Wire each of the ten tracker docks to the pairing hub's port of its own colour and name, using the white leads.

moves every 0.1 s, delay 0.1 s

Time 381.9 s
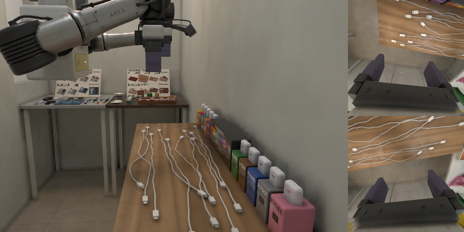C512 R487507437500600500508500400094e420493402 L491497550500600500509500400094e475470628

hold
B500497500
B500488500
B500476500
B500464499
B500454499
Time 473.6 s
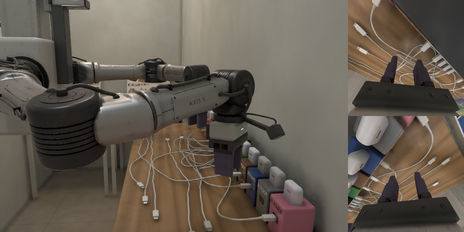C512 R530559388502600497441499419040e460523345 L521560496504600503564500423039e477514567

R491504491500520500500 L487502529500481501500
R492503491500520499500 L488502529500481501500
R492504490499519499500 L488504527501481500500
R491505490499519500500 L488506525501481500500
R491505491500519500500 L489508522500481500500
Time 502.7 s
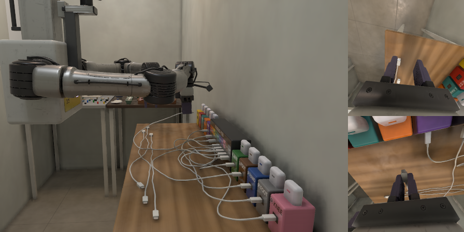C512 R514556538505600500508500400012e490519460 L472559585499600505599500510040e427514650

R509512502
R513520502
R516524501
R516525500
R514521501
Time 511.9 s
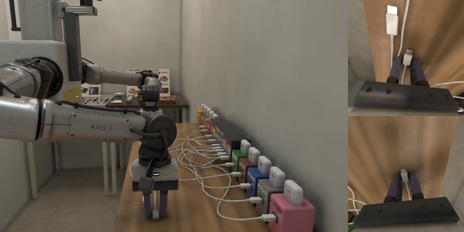C512 R491581384500600495400500491022e417519356 L477581534500600500600500510025e466528614

hold
L500500500
hold
hold
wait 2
R500498501 L499492500
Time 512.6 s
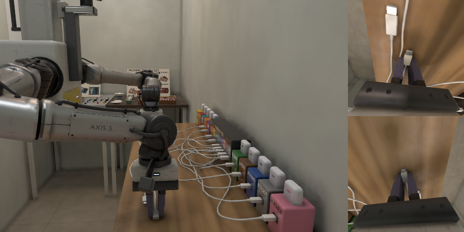C512 R491581384500600495400500491012e417519356 L477581534500600500600500510015e466528614

R500494501 L499483500
R500489501 L500475499500504500500
R500487500500499500500 L501471497500508500500e504480497
R500484501500496500500 L503469494500513500500e505478496
R500481501500492500500 L505471491500517500500e506480493
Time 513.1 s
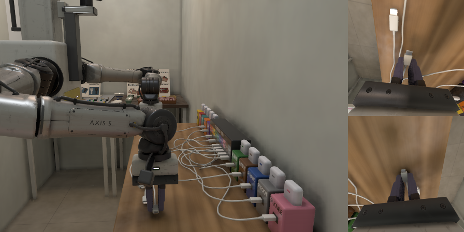C512 R491576385501600495401500489012e416517356 L477570533500600500600500502015e468520613

R500479502500488500500 L511477485500518500500
R499478504500484501500 L516484479500519501500
R499477509500483501500 L519491476500519500500
R499477516500483500500 L519496474500518500500
R498481522500483500500 L520500475500518500500
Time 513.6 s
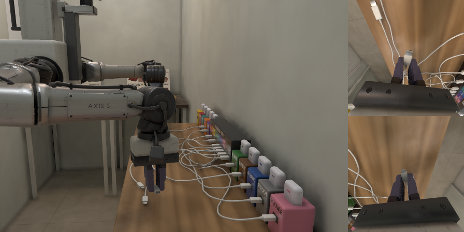C512 R491565388501600495406499465012e416516356 L484561523500600500595500468015e474515602

R496486525500483500500 L521500476500519500500
R496490527500483500500 L521501476499519499500
R496493528500483500500 L522501476499518499500
R496495528500483500500 L522501476500518500500
R496496528500483501500 L521500475500519500500
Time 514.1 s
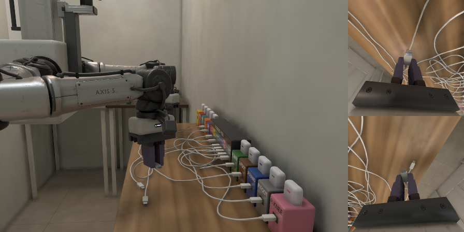C512 R489558402503600495422500437012e421517357 L496561510500600500579500438015e478516588

R497495528501483501500e515499503 L521500475500519499500
R497495529501483500500 L522499476500518499500
R496495529500483500500 L522500476500518500500
R495496529500483500500 L521501475499518500500
R496495528500483500500 L520501475499519499500
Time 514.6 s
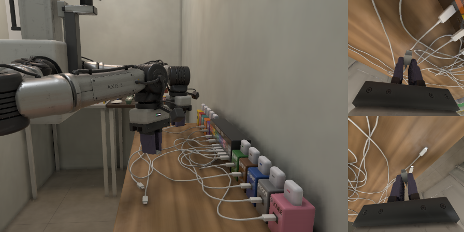C512 R487556417504600496446499416012e429517360 L507561497499600500553501415015e481515573

R496495528500483500500 L520500476500519499500
R496495526501483500500 L521501476500519499500
R497495524501483500500 L522503477500518500500
R497496521500483500500 L522508480500517500500
R497496519500483500500 L522513484500515500500
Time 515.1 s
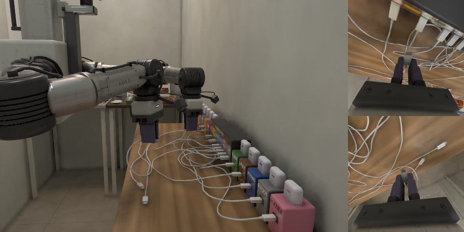C512 R484553431505600498475500403012e439518364 L519562484499600500522500402015e481516555

R498497516500483500500 L521517490499510499500
R498498513500483500500 L518518494499505499500
R498499510500485500500 L512515497
R499499508500488500500 L507510498
hold
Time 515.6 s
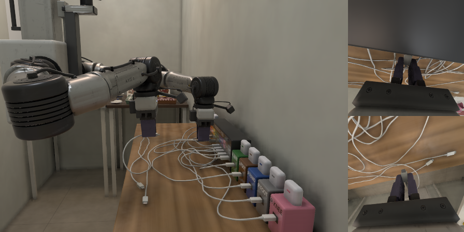C512 R483552438506600499504499400012e444519367 L527570480500600500509500400015e480520546

R500500501500498500500 L501501500
hold
hold
hold
hold
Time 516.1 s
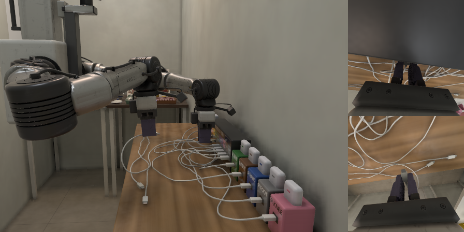C512 R483552439506600500508499400012e444519367 L528571480500600500509500400015e479520546

hold
L503501500
L506503499501501500500
L507504499
R500500500 L506504500
L505503501
